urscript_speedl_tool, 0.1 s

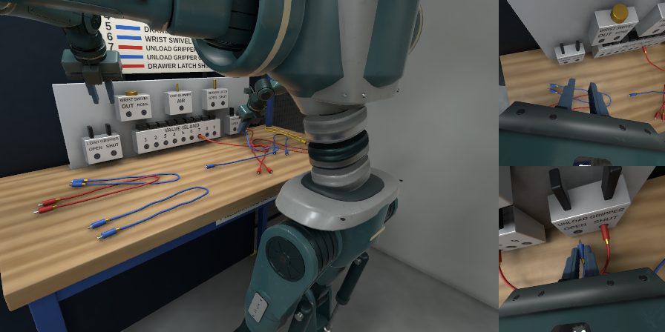R -23 295 1129, -38 82 42, 74 0 68, 11. L -364 116 719, -16 83 53, 96 0 29, 26. Base. Camera 345, 1 38 93, 100 -3 0

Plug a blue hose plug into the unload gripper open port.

speedl(in_tool([0.039, 0.000, 0.015, 0.00, 0.00, 0.00]), a=5) # right
rq_move(255) # right
speedl(in_tool([0.000, 0.000, 0.000, 0.00, 0.00, 0.00]), a=5) # left
rq_move(196) # left
set_base([0.000, 0.000, 0.00])
